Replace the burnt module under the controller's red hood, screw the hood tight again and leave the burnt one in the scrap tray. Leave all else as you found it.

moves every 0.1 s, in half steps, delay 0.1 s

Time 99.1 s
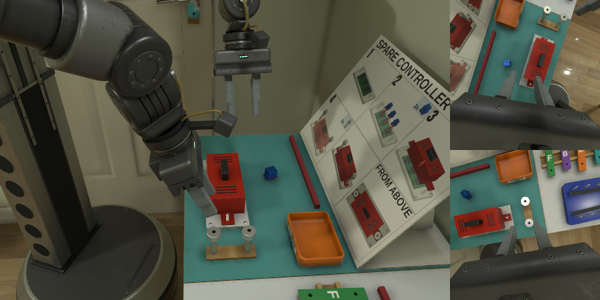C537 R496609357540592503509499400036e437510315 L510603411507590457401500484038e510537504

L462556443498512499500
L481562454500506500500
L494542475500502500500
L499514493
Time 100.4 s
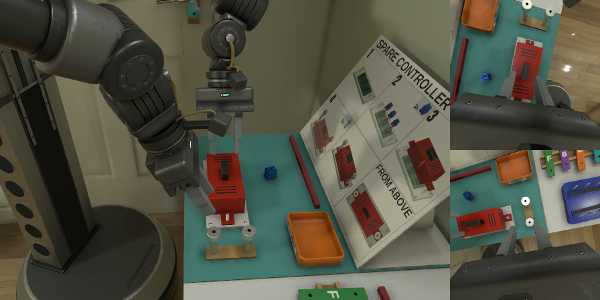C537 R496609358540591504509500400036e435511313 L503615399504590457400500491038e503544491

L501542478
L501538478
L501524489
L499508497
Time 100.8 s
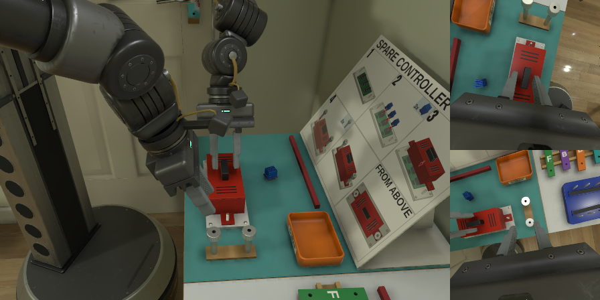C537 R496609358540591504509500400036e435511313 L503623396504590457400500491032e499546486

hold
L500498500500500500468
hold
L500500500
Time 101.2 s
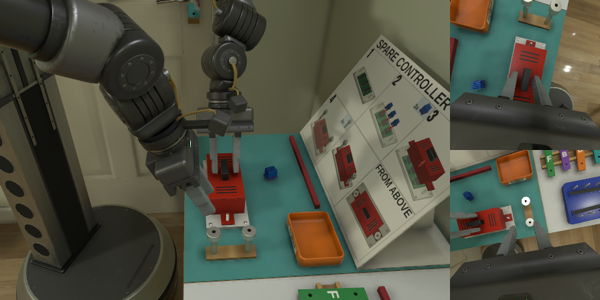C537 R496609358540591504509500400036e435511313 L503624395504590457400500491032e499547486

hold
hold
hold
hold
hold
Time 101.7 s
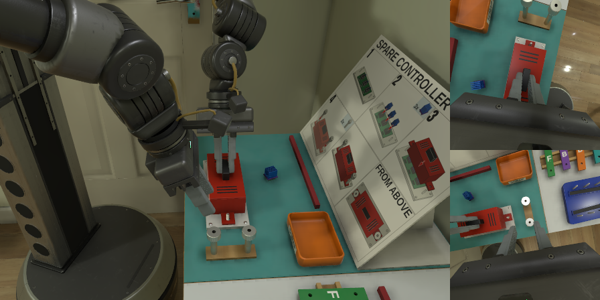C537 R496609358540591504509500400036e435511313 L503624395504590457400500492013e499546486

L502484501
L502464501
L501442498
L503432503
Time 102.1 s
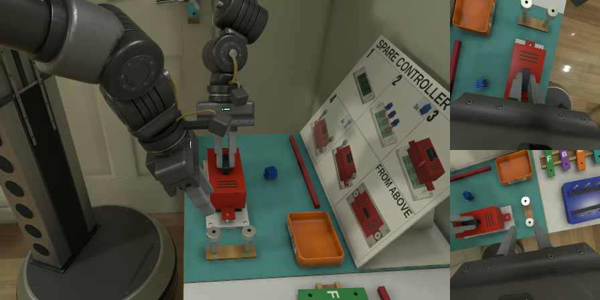C537 R496609358540591504509500400036e435511313 L503619395503590457400499492013e500545486

L515432520
L530446545
L545472565
R500498509 L555496578
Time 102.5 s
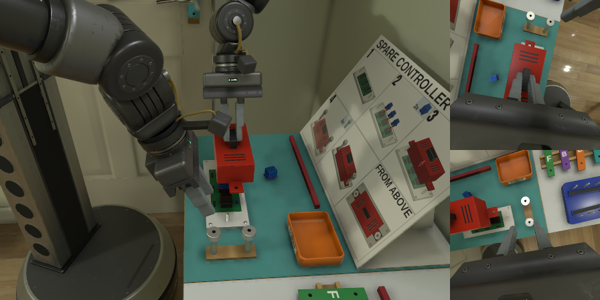C537 R496609357540591504509500400036e435511313 L507607401504590457400500491013e506539491

R496498547 L558508584
R494500585500500500503 L557510583
R492500604e568512553 L557510583
R490500608500500500504 L555508578
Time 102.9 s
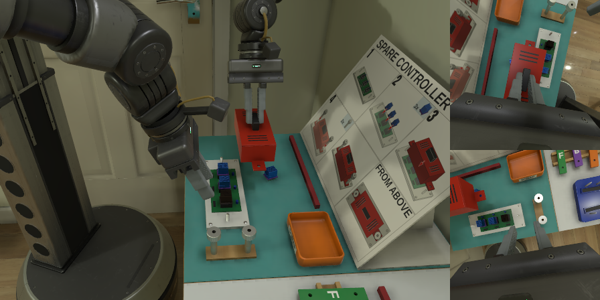C537 R495609369540591504509500400036e440512317 L519608419504590457400500491013e510537507

R492506609 L535504549
R497518602 L511502518
R510546575
R523568546
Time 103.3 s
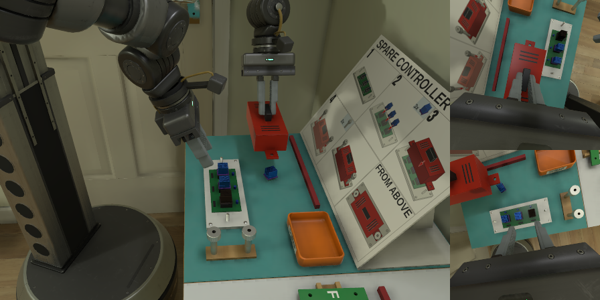C537 R495611392541591504509500400040e455517331 L526609428504590457400500492013e511536517

R518552519e512534532
R506518505
hold
hold
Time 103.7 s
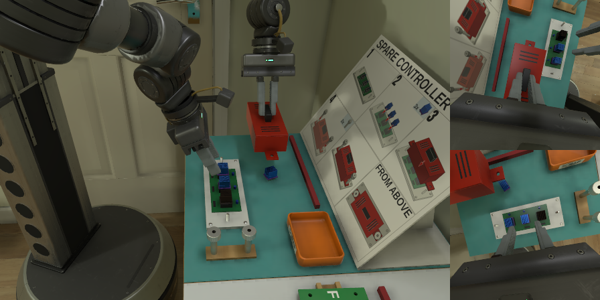C537 R498620395540591504509500400040e458524338 L526609427504590457400500492013e511536517

hold
hold
R506508478500500500495
R510514458500500500490
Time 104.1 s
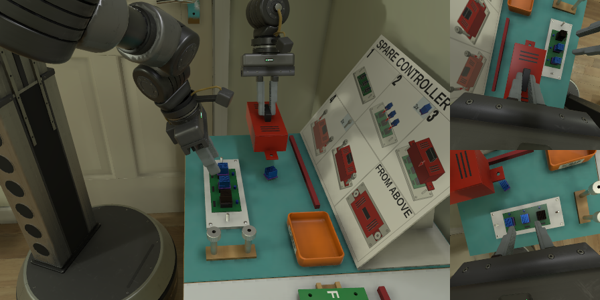C537 R498620395540591504509500400040e458524338 L525609427504590457400500491013e511536517

R511518448
R509518451
R511522467
R513528491
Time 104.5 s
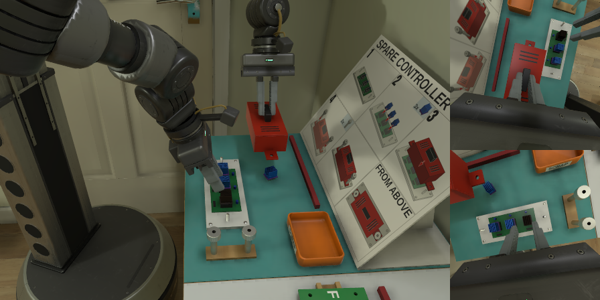C537 R500624385540591504509500400030e454524333 L525609427504590457400500491013e511536517

R519538502
R520544505
R514530502
hold
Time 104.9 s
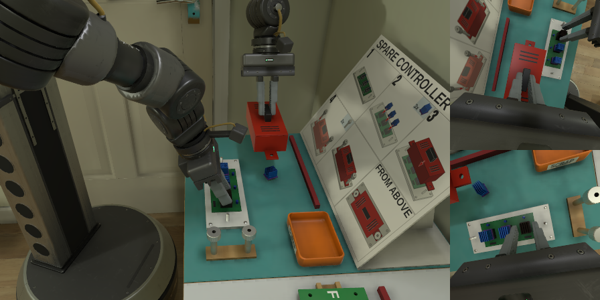C537 R504632385540592504509500400030e454529335 L526609427504590457400500491013e511536517

hold
R497498501498500499470
hold
R502500501500500500500
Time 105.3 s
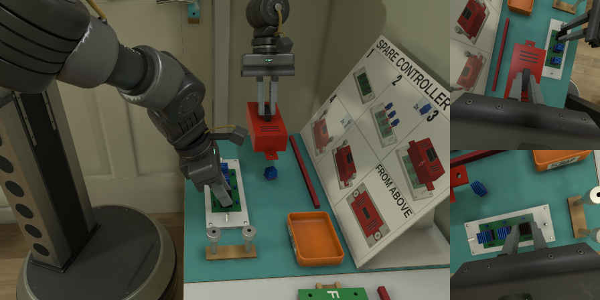C537 R504632385541591503509500400019e454530336 L525609427504590457400500491013e511536517

hold
hold
hold
R501488498
R501474498
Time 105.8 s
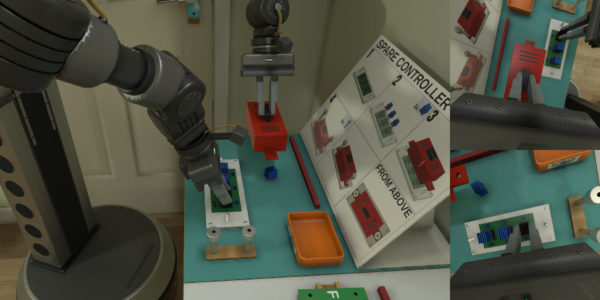C537 R504632385540591504509500400017e454530336 L525609427504590457400500491013e511536517

R502454501 L500498500
R503442497e509456489
R525446485
R552456469
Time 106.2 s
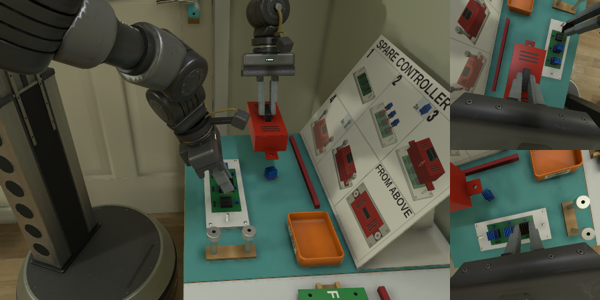C537 R505623384541591504509500400017e455524334 L525609427504590457400500491013e511536517

R576474458
R588492452
R591500449
R590502447
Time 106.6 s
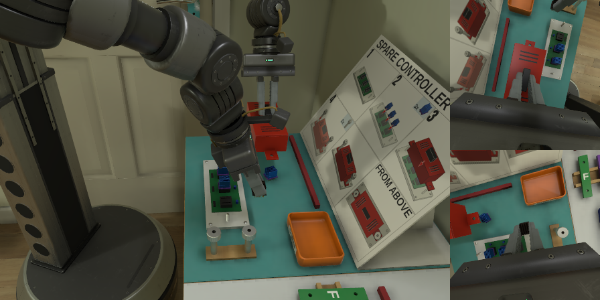C537 R522618375540592504509500400017e457519335 L526609427504590457400500491013e511536517

R589502450
R588508452
R570530462
R547550475
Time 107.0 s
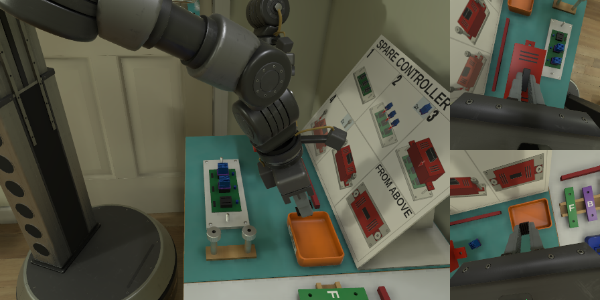C537 R540620365540592504509500400017e463521343 L526609427504590457400500491013e511536517

R521540488
R504514495
hold
hold
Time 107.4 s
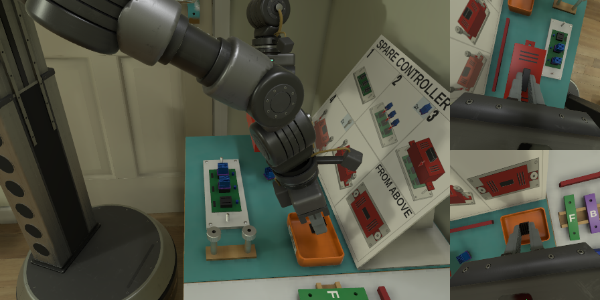C537 R545626362541591504509500400017e466527352 L526609427504590457400500492013e511536517

hold
hold
R501502503
hold
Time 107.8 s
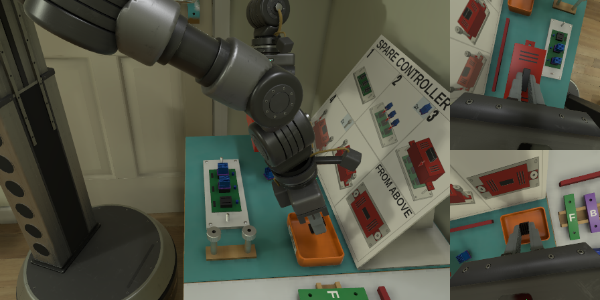C537 R545626362541591503509500400017e466527352 L526609427504590457400500491013e511536517

hold
hold
R500514500
R500530500
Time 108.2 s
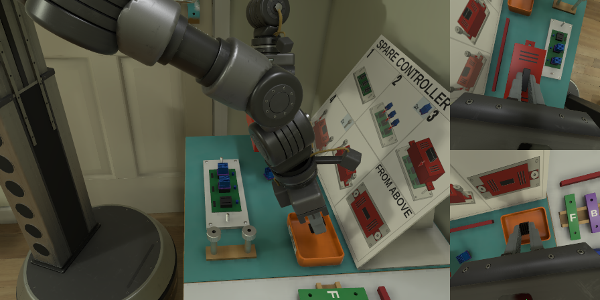C537 R545627362541591503509500400017e466527352 L526609427504590457400500491013e511536517

R500540500
R500534500500500500514
R497522501
hold
